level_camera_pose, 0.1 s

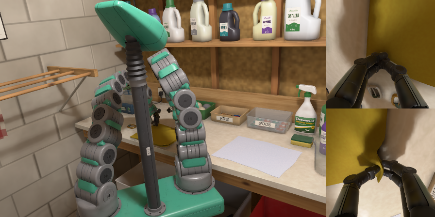R 50 672 1493, 15 97 19, 60 -24 76, 0, tips 0 -9 143, 12 8 144, -12 7 144. L -115 675 1607, 20 95 25, -59 32 -74, 0, tips 0 -10 139, 12 8 142, -12 8 142. Camera 701, -3 34 94, 99 10 0
R513668623515597519560476576000t500500500i500500500m500500500 L471669652520595525441532426000t500500500i500500500m500500500

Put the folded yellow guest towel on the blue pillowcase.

Rt500525485i500481490m500481491 Lt500484488i500515490m500516490
